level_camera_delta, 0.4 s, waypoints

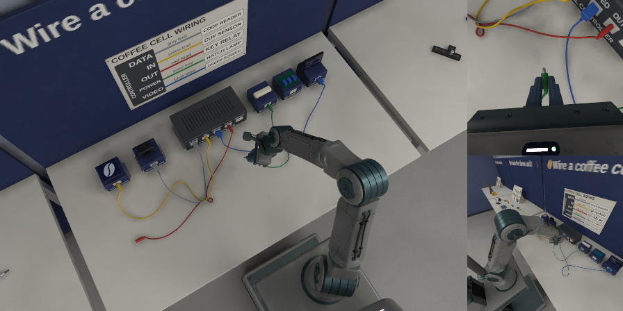R 56 1357 522, -40 92 5, 11 0 99, 10. Base. Camera 1441, -1 93 36, 100 1 0

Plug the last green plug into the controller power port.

R500509562500561500490 B500500500
